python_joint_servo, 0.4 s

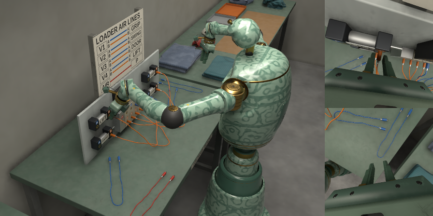R joints 66 77 -49 123 128 -112 35, 400 -336 225, 15 15 -98, 71 -71 0, 26. L joints 99 65 -92 92 101 -78 52, 581 406 218, 46 -1 -89, 0 -100 1, 22. Torso joints 360. Base. Camera -254 1557 1234, 36 -74 -57, -89 -45 1
right.servo_j([1.155, 1.340, -0.855, 2.147, 2.226, -1.948, 0.615])
right.gripper.move(0.026)
left.servo_j([1.733, 1.135, -1.610, 1.605, 1.762, -1.366, 0.900])
left.gripper.move(0.022)
torso.move(0.360)
base.move(0.000, 0.000, 0.000)

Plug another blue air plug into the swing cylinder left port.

right.servo_j([1.154, 1.341, -0.854, 2.148, 2.226, -1.947, 0.615])
left.servo_j([1.753, 1.156, -1.605, 1.638, 1.780, -1.399, 0.919])
